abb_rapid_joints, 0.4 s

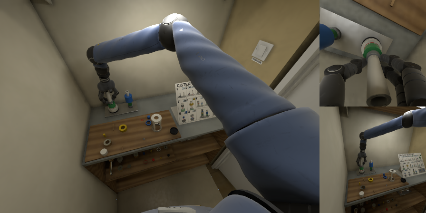R joints 101 -3 -116 69 -61 16 52, 887 219 941, 10 12 -99, -40 91 7, 25, tips 0 -25 176, 15 27 178, -15 18 177. Torso joints 722. Camera 139 -17 1541, 70 -14 -70, -19 -98 0
MoveAbsJ [101.5,-3.0,-115.6,69.0,-60.6,16.0,52.0], vmax, fine, tool0;
g_MoveTo 25.1;
Set_thumb [0.0,-24.8,176.3];
Set_index [15.2,27.4,178.4];
Set_middle [-15.2,18.1,176.6];
Set_torso [721.9];

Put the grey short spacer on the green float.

MoveAbsJ [101.2,-2.9,-115.6,69.2,-60.4,15.5,52.2], vmax, fine, tool0;
g_MoveTo 10.3;
Set_thumb [0.0,-18.8,174.7];
Set_index [15.2,18.5,176.4];
Set_middle [-15.2,17.3,176.4];
